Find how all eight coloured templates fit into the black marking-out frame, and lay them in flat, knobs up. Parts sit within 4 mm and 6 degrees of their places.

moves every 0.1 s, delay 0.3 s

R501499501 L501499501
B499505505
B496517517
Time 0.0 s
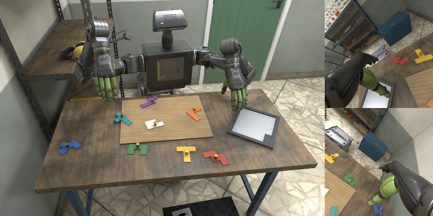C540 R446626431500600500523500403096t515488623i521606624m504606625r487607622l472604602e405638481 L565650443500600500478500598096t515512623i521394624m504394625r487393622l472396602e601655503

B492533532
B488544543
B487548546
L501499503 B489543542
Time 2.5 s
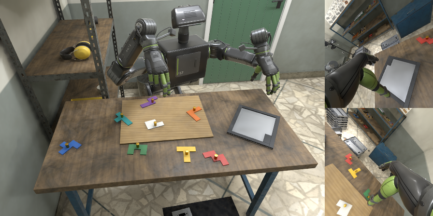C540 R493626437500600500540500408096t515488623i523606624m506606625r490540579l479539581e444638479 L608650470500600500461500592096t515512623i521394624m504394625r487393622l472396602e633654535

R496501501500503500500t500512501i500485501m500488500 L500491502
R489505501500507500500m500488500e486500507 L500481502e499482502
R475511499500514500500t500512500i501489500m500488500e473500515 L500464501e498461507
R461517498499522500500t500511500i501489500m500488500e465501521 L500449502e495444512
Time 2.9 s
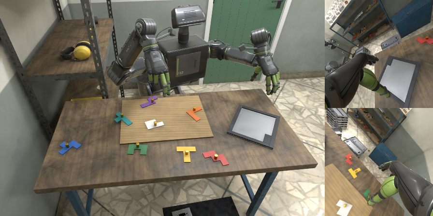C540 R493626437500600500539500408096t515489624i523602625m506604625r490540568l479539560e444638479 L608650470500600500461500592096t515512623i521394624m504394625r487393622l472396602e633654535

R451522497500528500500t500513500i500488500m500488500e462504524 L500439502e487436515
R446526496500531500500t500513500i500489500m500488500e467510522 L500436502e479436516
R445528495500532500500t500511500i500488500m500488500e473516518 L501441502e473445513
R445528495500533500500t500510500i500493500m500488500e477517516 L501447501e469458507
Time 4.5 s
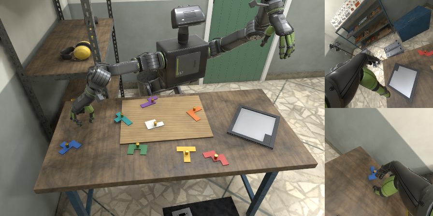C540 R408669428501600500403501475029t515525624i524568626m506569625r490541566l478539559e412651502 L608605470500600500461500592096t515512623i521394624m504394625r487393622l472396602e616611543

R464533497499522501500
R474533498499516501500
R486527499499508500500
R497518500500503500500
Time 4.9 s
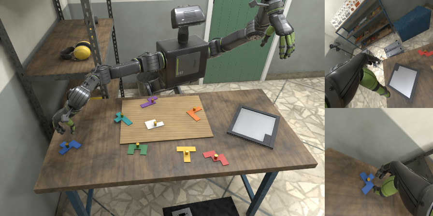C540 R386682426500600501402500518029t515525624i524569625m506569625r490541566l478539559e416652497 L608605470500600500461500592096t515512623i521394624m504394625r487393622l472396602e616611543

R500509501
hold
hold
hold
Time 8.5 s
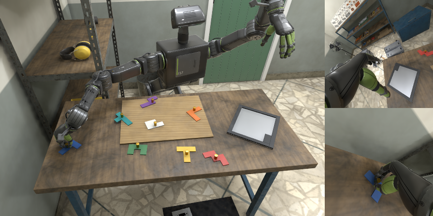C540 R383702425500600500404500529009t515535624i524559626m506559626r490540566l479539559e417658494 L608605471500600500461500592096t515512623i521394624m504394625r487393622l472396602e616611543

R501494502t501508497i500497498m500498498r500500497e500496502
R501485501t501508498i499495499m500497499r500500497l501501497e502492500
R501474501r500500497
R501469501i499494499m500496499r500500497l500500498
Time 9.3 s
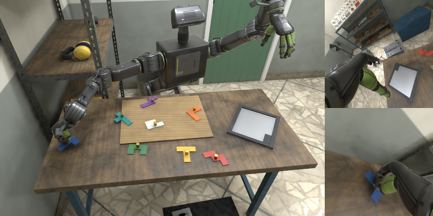C540 R383694425500600500404500529007t515537624i523559625m506558625r491540560l479540555e418654494 L608605471500600500461500592096t515512623i521394624m504394625r487393622l472396602e616611543

Rt501514495i499491497
R501498501r500501499l500501499
R506494502499498500500
R513489503499495500500
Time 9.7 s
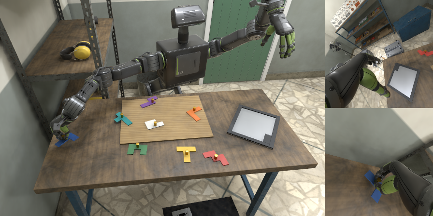C540 R383689425500600500404500529005t515538623i524559625m506557624r490540557l479541552e419653493 L608605471500600500461500592096t515512623i521394624m504394625r487393622l472396602e616611543

R528488505500488500500r500502499
R545491506500481500500
R557494508500477500500
R564496509500474500500
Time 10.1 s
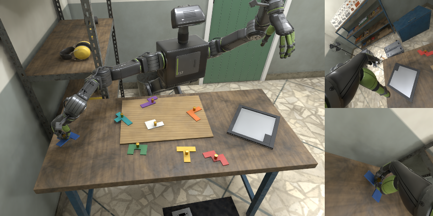C540 R385687425500600500403500526004t515538623i525558625m505556624r490541557l478541551e417653495 L608605470500600500461500592096t515512623i521394624m504394625r487393622l472396602e616611543

R567498509500473500500
R567499509500473499500
R567499509500472499500
R567498509500472499500e503496497
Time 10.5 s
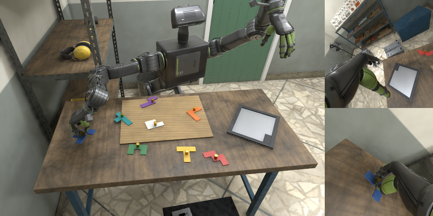C540 R408685428499600499400499493004t515538623i525558625m505556624r490543556l478542551e412655502 L608605471500600500461500592096t515512623i521394624m504394625r487393622l472396602e616611543

R567498509500472499500e506492493
R568498509500472499500t503512496i497489496m501497499
R568499509500472500500
R568499508500473500500i496487495m501501501
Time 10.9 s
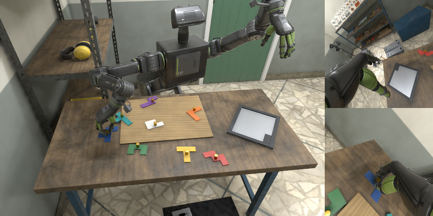C540 R436685432499600499411499455003t514539623i525559625m505555623r490543556l478542551e412656502 L608605471500600500461500592096t515512623i521394624m504394625r487393622l472396602e616611543

R567499508500473499500m500502502
R567498509500472499500e520490481
R567498510500472500500e523489480
R566498509500473500500e526490479
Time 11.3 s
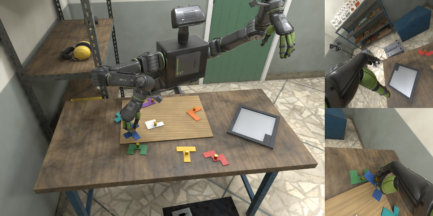C540 R464685435499600498436498423001t514540623i525560626m506552622r490543556l478542551e417652496 L608605471500600500461500592096t515512623i521394624m504394625r487393622l472396602e616611543

R567498509500472500500t505512496m500498499e529490479
R567498509499472500500
R567499509499473499500
R566499509500473499500
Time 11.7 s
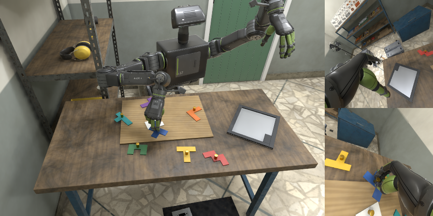C540 R493685439500600498472498404003t513539623i524560626m506555625r490543556l478542551e427648487 L608605471500600500461500592096t515512623i521394624m504394625r487393622l472396602e616611543

R566498508500473500500e538494483
R567498508499473500500e540496484
R566498508499473500500e541499486
R566498509499472500500e543501488
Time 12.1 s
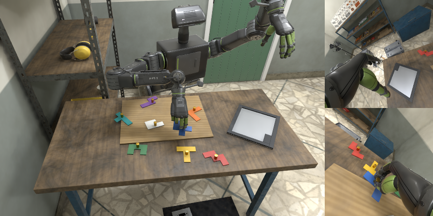C540 R521685442500600498512498401003t515539623i524560626m506554624r490543556l478542551e441645478 L608605471500600500461500592096t515512623i521394624m504394625r487393622l472396602e616611543

R566498508499473500500e544500491
R566498508499473499500
R566499508500473500500
R566499508499473500500
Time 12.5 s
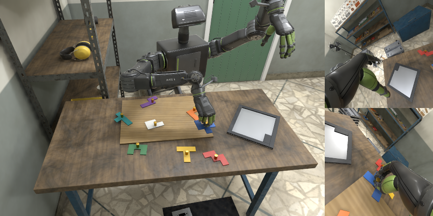C540 R549685446499600497551498414003t515539623i524560626m506554624r490543556l478542551e460644472 L609605471500600500461500592096t515512623i521394624m504394625r487393622l472396602e616611543

R565499508499473499500
R563500507499473499500e556508508
R555505506499477500500
R545510505499482500500
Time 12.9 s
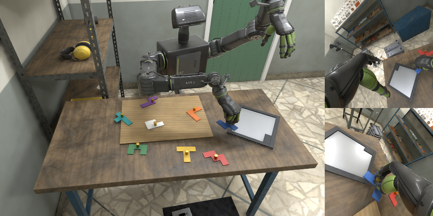C540 R581685450500600497584499445003t515539623i524560626m506554624r490543556l478542551e488647470 L609605471500600500461500592096t515512623i521394624m504394625r487393622l472396602e616611543

R528514503499488499500i497486495m501500500
R512514501499494499500
R502510499
hold
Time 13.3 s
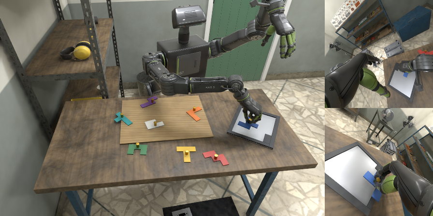C540 R602688452500600497596499472003t515539623i524560626m506554624r490543556l478542551e505650474 L609605471499600500461500592096t515512623i521394624m504394625r487393622l472396602e616611543

R498500500
hold
hold
hold
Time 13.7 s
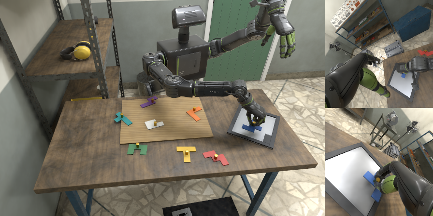C540 R606692452500600496597499477004t515539623i523560626m506554624r490543556l478542551e508654475 L609605471499600500461500592096t515512623i521394624m504394625r487393622l472396602e616611543

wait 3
R498499500
hold
hold
R498498501
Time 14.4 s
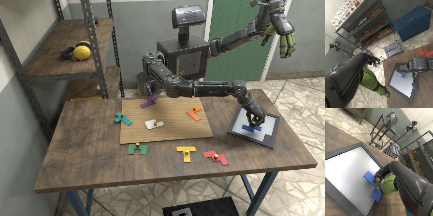C540 R605692452501600496597499477004t515539623i523560626m506554624r490543556l478542551e508654475 L609605471499600500461500592096t515512623i521394624m504394625r487393622l472396602e616611543

hold
hold
R497499500501501498500
R494500500502501495500
R492504499502502494500
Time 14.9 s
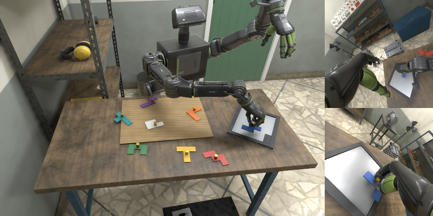C540 R605693452501600496597499477004t515539623i523560626m506554624r490543556l478542551e507654475 L609605471499600500461500592096t515512623i521394624m504394625r487393622l472396602e616611543

R492508499502502494500i498485494m500501500
R495510500501501496500
R498508501
R499505502
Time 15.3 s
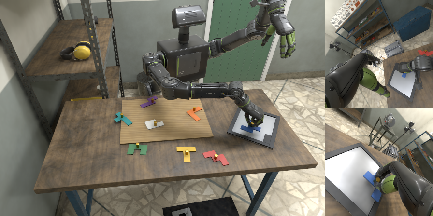C540 R604693452506600498597494475004t515539623i523560626m506554624r490543556l478542551e503656473 L609605471499600500461500592096t515512623i521394624m504394625r487393622l472396602e616611543

R499502502
hold
hold
hold
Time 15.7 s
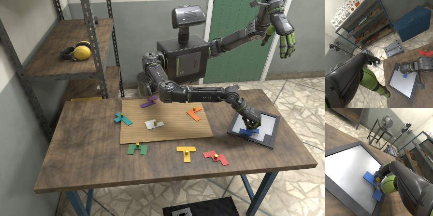C540 R603697452510600499596490474004t515539623i525559625m506555624r490543556l478542551e500659472 L609605471499600500461500592096t515512623i521394624m504394625r487393622l472396602e616611543

hold
hold
R500499501499504500500
R500500501498507501500
R500501501498507501500
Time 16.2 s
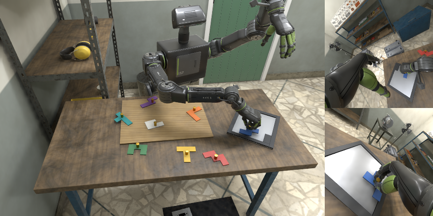C540 R603698452509600499596491474004t515539623i525559625m506556624r490543556l478542551e500659472 L609605471499600500461500592096t515512623i521394624m504394625r487393622l472396602e616611543

R500502501499505500500t505513495m500499500
R499503501499503500500
R498504500e500498500
R498502499
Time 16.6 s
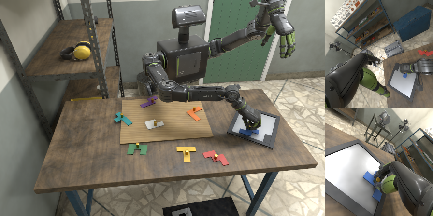C540 R603698452508600496594491467004t515539623i525559625m506556624r490543556l478542551e500658472 L609605471499600500461500592096t515512623i521394624m504394625r487393622l472396602e616611543

R498499499
R498499499
hold
hold
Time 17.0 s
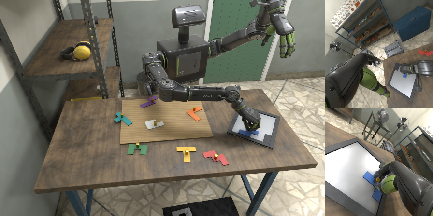C540 R603700451508600495593491465004t515539623i525559625m506556625r490543556l478542551e500657472 L609605471500600500461500592096t515512623i521394624m504394625r487393622l472396602e616611543

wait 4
R499499500t503507498i498493498
Rt500501500i500499500m500499500
Rt500498500i500502500m500502500
Rt500496500i500504500m500505500
Rt500489500i500510499m500513500r500499502l500499501
Rt500488500i499510499m500513500r500497503l500499504
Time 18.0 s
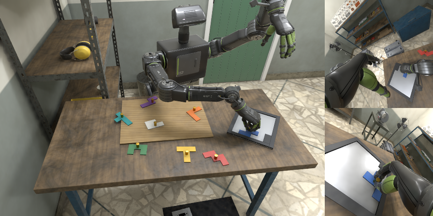C540 R603700451508600495593491465005t515538624i525560626m506556625r490543556l478542551e500657472 L609605471499600500461500592096t515512623i521394624m504394625r487393622l472396602e616611543

Rt500492501i499505500m500508501r500498506l500499503
Rm500502500r500499504l501499505
R499494501l501499504
R499485501m500499500r500500502l501499504
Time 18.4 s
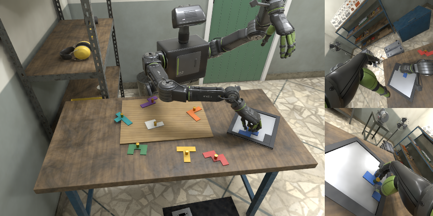C540 R603700451508600495593491465025t515528624i525569625m506567625r490541558l478541553e500657472 L609605471499600500461500592096t515512623i521394624m504394625r487393622l472396602e616611543

R493472501500499500500r500500502l500500502
R483461501500498500500r500500502l500500502
R467461500500496501500r500500502l500500501
R451471500501493502500r500500502
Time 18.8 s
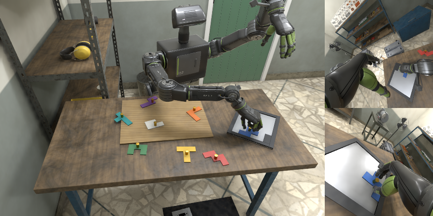C540 R603698451508600495593491465029t515525625i524569625m506569625r490540562l479539558e500656472 L609605471499600500461500592096t515512623i521394624m504394625r487393622l472396602e616611543

R440484499501491502500e448497493
R437494499501491502500e444501496
R436499499501491502500e446506499
R437499499501490502500e448508503
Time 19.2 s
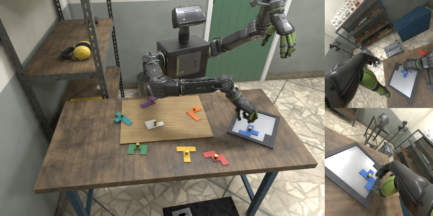C540 R590683451507600496595492470029t515525625i524569625m506569625r490540565l479539560e489651470 L609605471499600500461500592096t515512623i521394624m504394625r487393622l472396602e616611543

R436501500501490503500
R436500500501491503500
R438500500502491503500
R439501500502491503500
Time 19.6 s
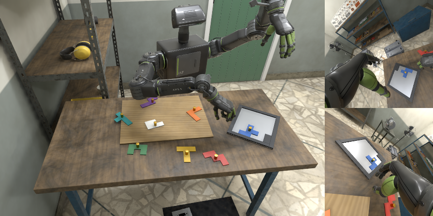C540 R563682450505600497598494484029t515525625i524569625m506569625r490540566l479539560e465652470 L608605471500600500461500592096t515512623i521394624m504394625r487393622l472396602e616611543

R444501500501491502500e461505517
R451502500501492502500
R464503500501495502500
R479504501501497501500
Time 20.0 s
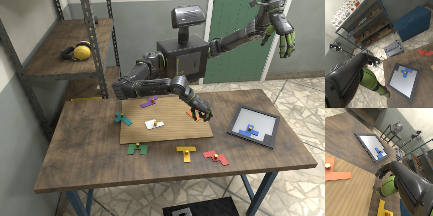C540 R536682450502600499600498497029t515525625i524569625m506569625r490540566l479539560e444656475 L608605471500600500461500592096t515512623i521394624m504394625r487393622l472396602e616611543

R491503501
R497502501
R500500501500500501500
hold
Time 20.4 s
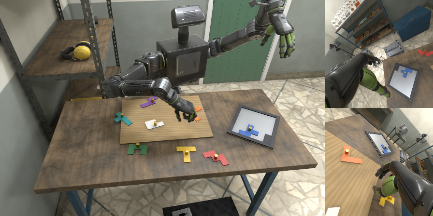C540 R520683449501600500600499505029t515525625i524569625m506569625r490540566l479539560e434658481 L608605471500600500461500592096t515512623i521394624m504394625r487393622l472396602e616611543

hold
hold
hold
R502499502
